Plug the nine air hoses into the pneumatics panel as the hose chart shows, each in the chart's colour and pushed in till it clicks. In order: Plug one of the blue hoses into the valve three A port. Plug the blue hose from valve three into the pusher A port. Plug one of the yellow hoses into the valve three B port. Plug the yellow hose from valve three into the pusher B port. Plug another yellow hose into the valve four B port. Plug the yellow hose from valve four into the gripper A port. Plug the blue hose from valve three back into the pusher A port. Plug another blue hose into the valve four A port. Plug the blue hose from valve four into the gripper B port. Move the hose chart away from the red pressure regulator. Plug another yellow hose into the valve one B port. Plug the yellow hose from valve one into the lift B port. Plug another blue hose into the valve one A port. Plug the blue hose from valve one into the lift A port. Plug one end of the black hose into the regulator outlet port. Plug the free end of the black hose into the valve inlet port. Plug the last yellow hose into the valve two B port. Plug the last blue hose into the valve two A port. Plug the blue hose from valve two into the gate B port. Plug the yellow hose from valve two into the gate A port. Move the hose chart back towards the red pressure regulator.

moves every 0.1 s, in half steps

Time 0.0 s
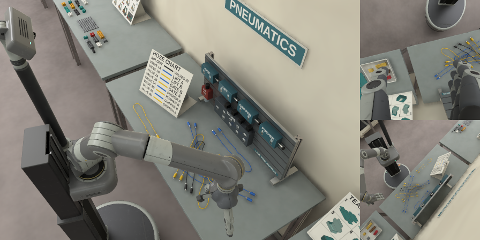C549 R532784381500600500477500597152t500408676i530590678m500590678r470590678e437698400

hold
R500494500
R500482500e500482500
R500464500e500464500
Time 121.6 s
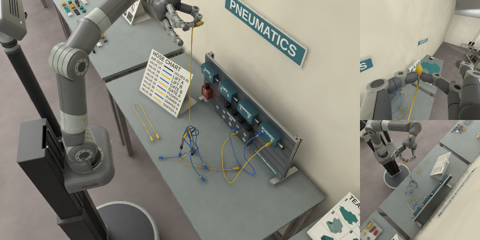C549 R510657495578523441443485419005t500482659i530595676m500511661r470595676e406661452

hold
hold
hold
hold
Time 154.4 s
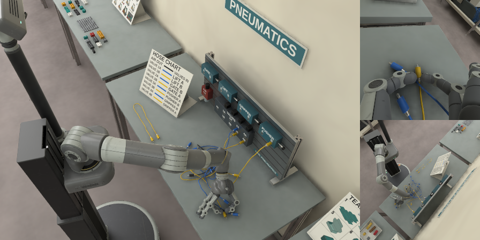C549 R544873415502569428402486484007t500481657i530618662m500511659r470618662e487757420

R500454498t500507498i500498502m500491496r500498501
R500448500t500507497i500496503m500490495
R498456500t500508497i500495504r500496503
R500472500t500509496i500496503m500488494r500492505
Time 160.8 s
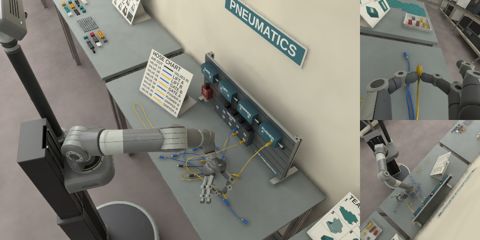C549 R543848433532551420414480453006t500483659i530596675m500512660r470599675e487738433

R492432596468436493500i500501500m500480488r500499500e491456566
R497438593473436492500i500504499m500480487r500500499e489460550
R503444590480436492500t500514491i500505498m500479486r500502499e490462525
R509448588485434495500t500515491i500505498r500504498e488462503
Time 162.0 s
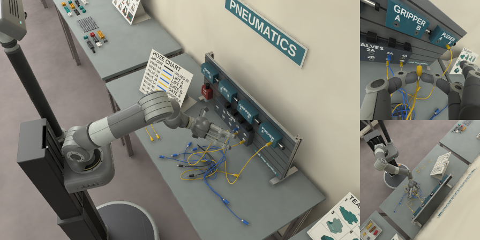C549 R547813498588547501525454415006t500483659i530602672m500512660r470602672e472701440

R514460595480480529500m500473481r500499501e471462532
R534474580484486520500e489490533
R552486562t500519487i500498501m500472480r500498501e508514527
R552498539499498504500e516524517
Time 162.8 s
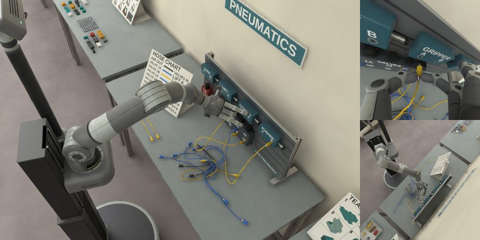C549 R560807519580560504542450424005t500483659i530598674m500511660r470598674e472701449

Rt500515490i500494503m500479486r500493503
R500500500t500511492i500493503m500484490r500493503
R500500500i500496502r500496502
Ri500499500r500501500
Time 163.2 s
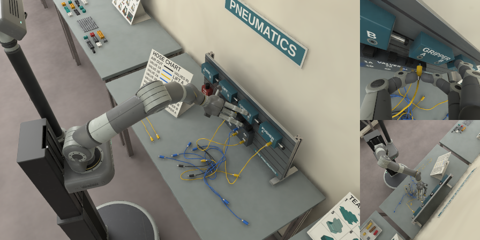C549 R560807520580560504542450424006t500483659i530592677m500511660r470592677e472701449

hold
Ri500502499
R500500500
R507498503498496500500
R514496507499494502500
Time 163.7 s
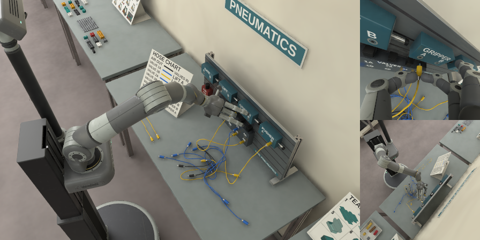C549 R560807520580560505543449425006t500483659i530594676m500511660r470593677e472702449

R516498508499494504500
R517498510
R514498507
R512498505
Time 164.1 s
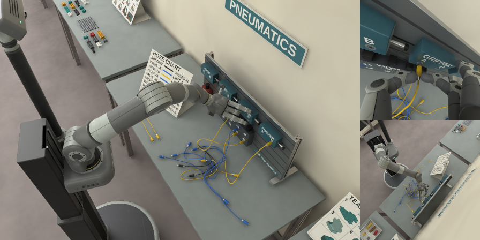C549 R564807522578562506546450426006t500483659i530594676m500512660r470593677e473703449

R507500503504494493500
R504500501510490483500t500513491i500501500m500481488r500501499
R504502499513488478500t500516490m500478486e516520465
R504500499514486474500t500518488m500475482
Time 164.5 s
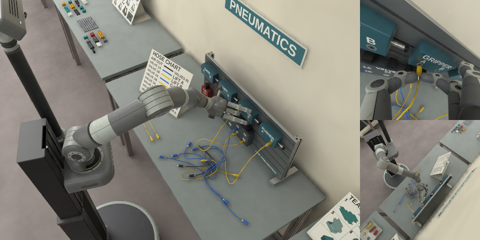C549 R565807522583553515545450426006t500483659i530595676m500512660r470594676e474705445

R504502499516484474500t500520487m500472480
R504500501516484474500t500521485m500469477
R505500503516484474500t500522484m500468475
R505500503516484474500
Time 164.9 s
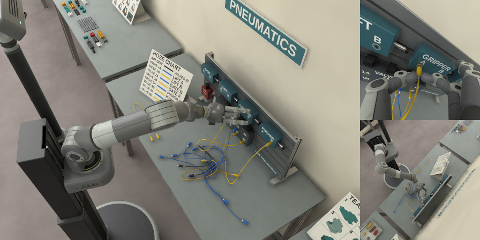C549 R565807522589534530544450426006t500483659i530595676m500512660r470594676e479714436

R507498504513488478500
R512498505509492486500
R514496507
R518496508
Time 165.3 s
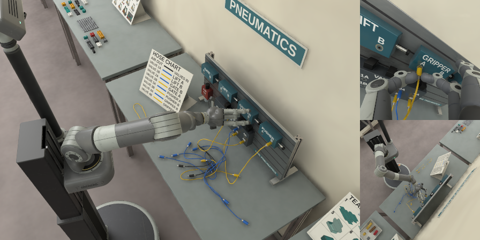C549 R565807522590523537543450425006t500483659i530595676m500512660r470594676e482721432

R521496509501500498500
R521496509
R516498506
hold
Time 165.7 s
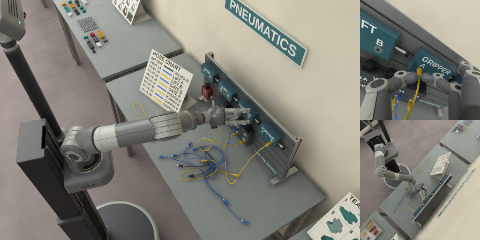C549 R566807523590522537543450425006t500483658i530595676m500512660r470594676e482721432

hold
hold
hold
R511500504t500513493m500480488
R509500502t500501499m500497499
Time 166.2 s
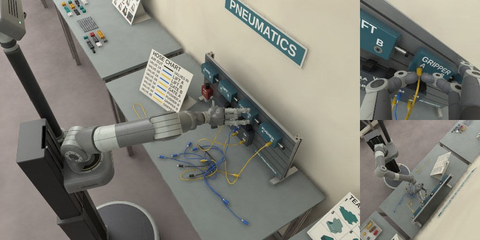C549 R566807523590522537543450425006t500483658i530595676m500512660r470594676e482721432

R504500499t500499500m500501500
R495498497t500497500m500503500
R478488493t500496500m500504500
R456476488t500493500i500507497m500508500r500507497
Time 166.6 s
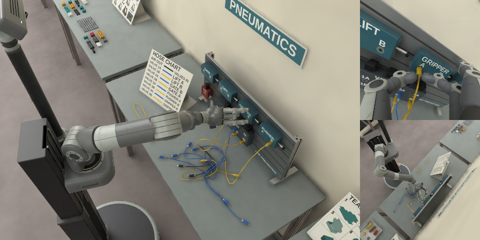C549 R563805522590522537543450425011t500480658i530595676m500515660r470594676e482719431

R432470475497504505500t500488501i500517491m500514500r500516492
R421472461493510512500t500491500i500523486m500512500r500517491
R431492434494522518500i500520487r500516490
R448518412497532521500i500513490r500515489e477466483
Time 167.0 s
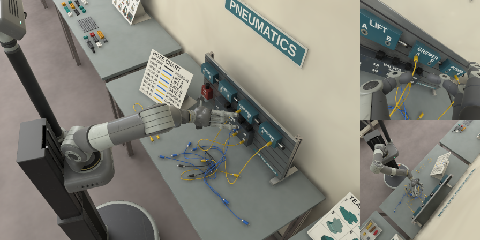C549 R547802510591532526539452422033t500471658i530618663m500527660r470613666e475707428

R481542395500540518500i500508493r500512490e496498482
R507558391506544515500r500509493e509520487
R520564393508546515500i500503497e515532486
R520564393508546515500e516534482
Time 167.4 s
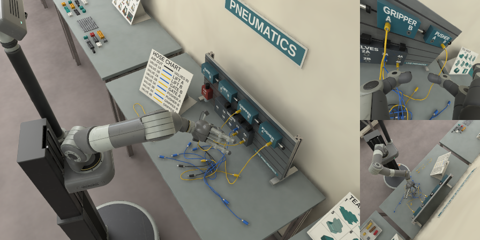C549 R548814486590543498518459410034t500470658i530624657m500528660r470625657e476710423

R519564389509544512500e515536478
R519562389511544512500e513536478
R520562393511544512500e511534477
R520562393511544510500e510538475
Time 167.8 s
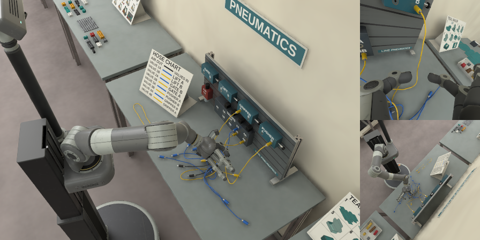C549 R552829461582551474490468406034t500470658i530624657m500528660r470625657e479717418

R519562391513544509500e507538470
R519562391513542509500e505538468
R519562391514542507500e504540466
R520560393516542506500t500505500m500496500e504544466
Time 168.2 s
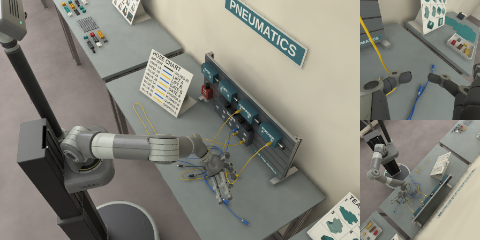C549 R556843436566560455461477411034t500470658i530624657m500528660r470625657e480726410

R521560390516540506500m500495500e501546463
R520560393515538505500t500505500m500495500e499548463
R520558403513536503500t500502499i500499501m500496498e498548467
R520554421511530502500t500508496i500496504m500486493r500497503e501548477
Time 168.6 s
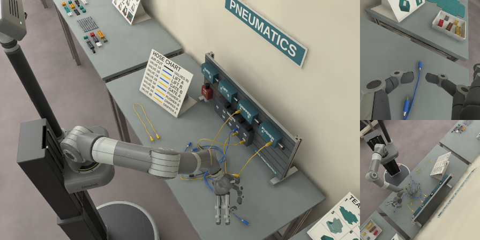C549 R560857413550567445437484424024t500475658i530624657m500522659r470624657e480737402

R520542456508518500500t500500499i500500501m500497499r500500499
R518526488t500506497i500496504m500489496r500498502
R511512504500502500500t500498502i500502498m500507504r500502498
R505504503
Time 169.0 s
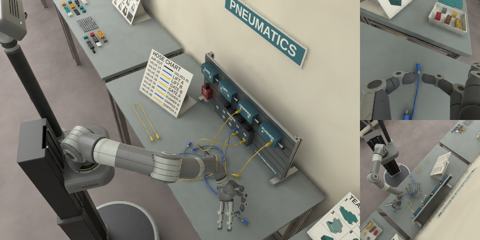C549 R564862410546569444433486428014t500478657i530622660m500516658r470624658e481744402

R502502501t500497502
Ri500504496r500503497
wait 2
Ri500503497
hold
R500502498
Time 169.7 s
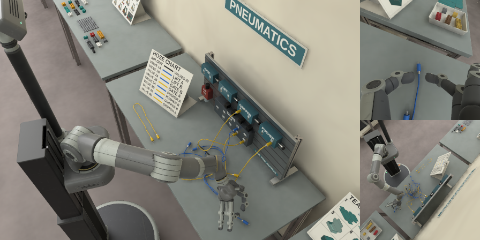C549 R564862410546568444433486427023t500476658i530621660m500522660r470622659e481744402

R508512490500498500500
R516526480500494500500i500503497
R519542475502494500500
R517548477502494500500e499544488
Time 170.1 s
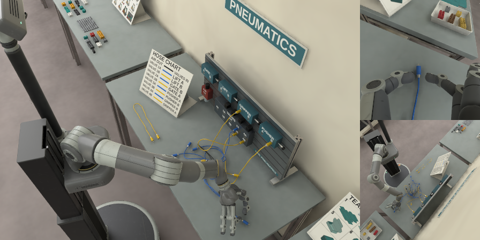C549 R567868407548569445435486425023t500476658i530620661m500522660r470623659e481748401

R511540485i500503497
R503528495
R500514500i500503497
Ri500503497
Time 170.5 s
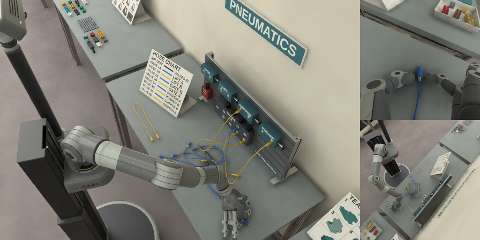C549 R568874405549569446436487424022t500476657i530619662m500522660r470623659e481754401

Ri500503497
Rt500503501i500507494m500496500r500502498
Rt500504501m500495500
Rm500495500
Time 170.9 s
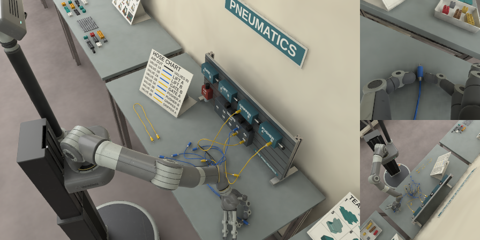C549 R568874405549569447436487424016t500479658i530623659m500519660r470622659e481754401

Rt500504500m500495500
Rt500503500i500501499m500495500
Rt500503500m500495500
Rt500503500m500495500
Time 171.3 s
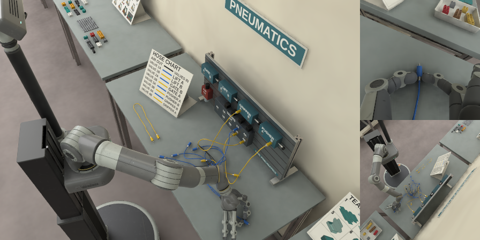C549 R568874405549569447436487424008t500482657i530624657m500513660r470622659e481754401

Rt500503500m500495500
Rt500499500m500499499
R498504499t500507496i500498502m500487492r500500499
Rt500514491i500494505m500476483r500497503
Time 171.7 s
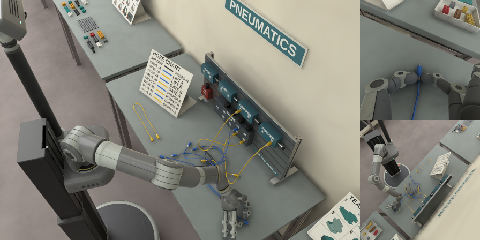C549 R568874405549569447436487424006t500482658i530624658m500512660r470622660e481754401

Rt500520487i500493506m500469476r500493505
Ri500492506r500491507
R500496500t500522486i500492506m500468476
R500484500i500492506
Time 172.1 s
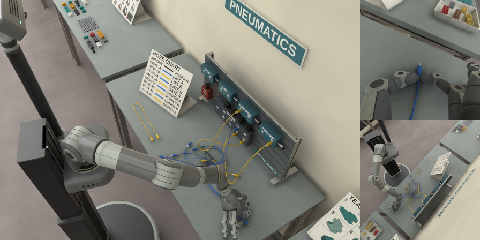C549 R568873405549569446436486424006t500483658i530614665m500512660r470616664e481753401

R500464500t500522485i500492505m500468475r500492506
R500448498t500520486i500492505m500469476r500492505
R500450498t500517489i500492505m500473481r500492505e491464488
R500464500t500514491i500492505m500477485r500492505
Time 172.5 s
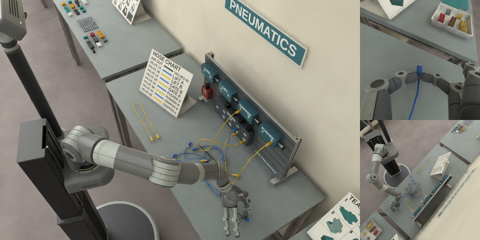C549 R568863405549569447436487424006t500483658i530605671m500512661r470607671e480746399

R500482502t500513492i500492505m500480487r500492505
Rt500510493i500493504m500483489r500492504
Ri500496502r500496502
Ri500499500r500498501
